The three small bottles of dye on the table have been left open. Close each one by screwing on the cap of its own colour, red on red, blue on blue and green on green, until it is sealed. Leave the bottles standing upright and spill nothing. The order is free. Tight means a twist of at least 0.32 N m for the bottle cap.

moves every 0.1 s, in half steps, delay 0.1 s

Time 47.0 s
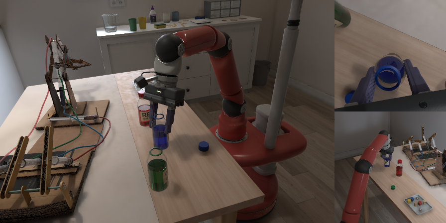C529 R490594399483596477419500559046e546553484

R523496566
R525498569
R525498569
R524498562
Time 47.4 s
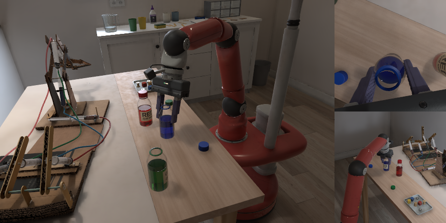C529 R495593413483596476419500559046e555547495

R518498552
R513500539
R510502527
R507504514
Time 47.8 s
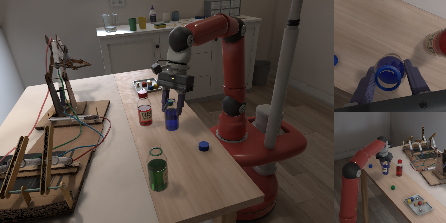C529 R498594423483596476419500559046e564544503

R502504505
hold
hold
R499502502500500500520
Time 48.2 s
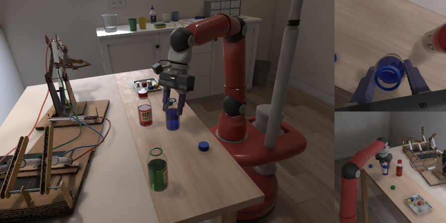C529 R499594424483596476419500559046e565544504

hold
hold
hold
hold
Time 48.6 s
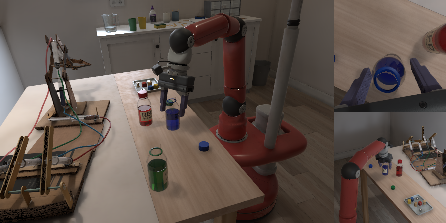C529 R498595424483596476419500559066e565544504

hold
hold
hold
R507470508
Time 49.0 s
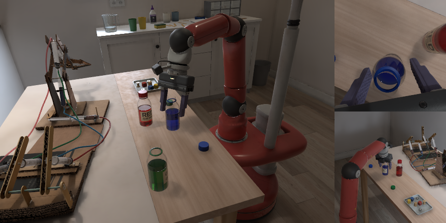C529 R499595424483596476419500559066e565544504

R511438514
R514416522
R517414521503500499484
R522432501510500493500
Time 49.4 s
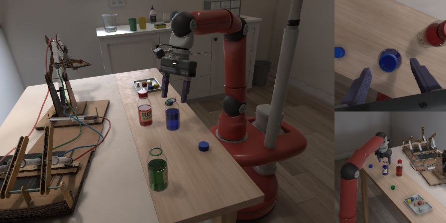C529 R501581427483596476419500559065e566544505

R529460471517498488500
R540490433522486486500
R553508405524472487500
R560530395524466487500
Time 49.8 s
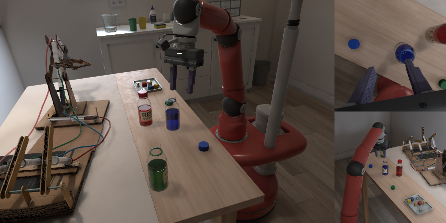C529 R508574417492599488415499553050e558547496

R561548401521466488500
R551574418512466492500
R537590440503466497500
R521580470500472500500
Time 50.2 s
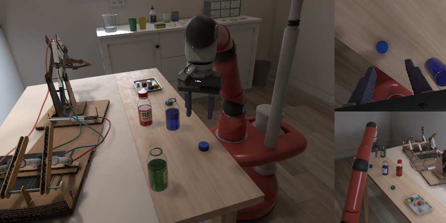C529 R520587397500600500404500530050e549556475

R511560490498482499500
R504530500498492499500
R502508501
hold
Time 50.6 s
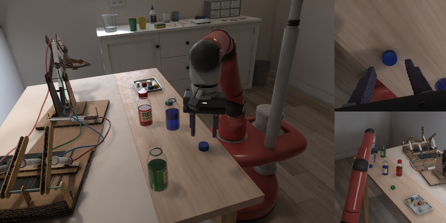C529 R522598394500600500402500518050e549556476

hold
R499518502
R500536500
R501542498
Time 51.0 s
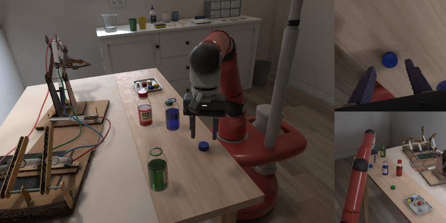C529 R521601394500600500402500518050e549556476

R503536499
R502526501
R501514503
hold
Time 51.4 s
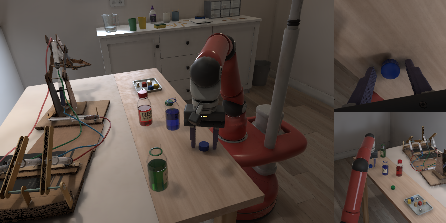C529 R522608393500600500402500519050e549555476

hold
R501498503500498500460
R501498503500498500460
R499498502500500500460
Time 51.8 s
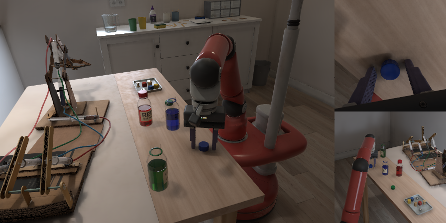C529 R522608394500600500402500518042e549555477

R502498501499500502465
hold
R501498503500500500500
hold
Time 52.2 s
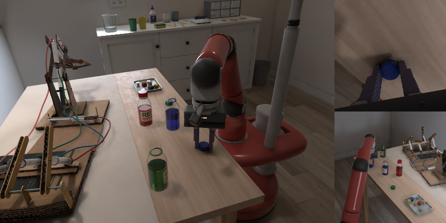C529 R522608393500600500402500518029e549555477

hold
hold
R500470504500472500500
R497438507500440500500
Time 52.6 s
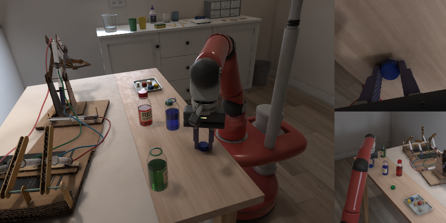C529 R521608394500600500401500515029e549555477

R491412514498414504500
R485400522499396506500
R473398540499388511500
R461408557500386513500
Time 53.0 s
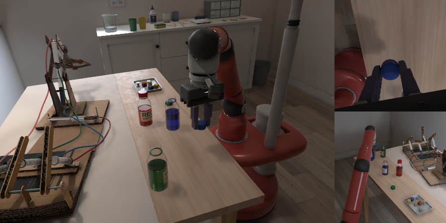C529 R519588397497600499414497449029e547556477

R451424572504386515500
R445446580508388517500
R443466584508394517500
R450480580508404515500
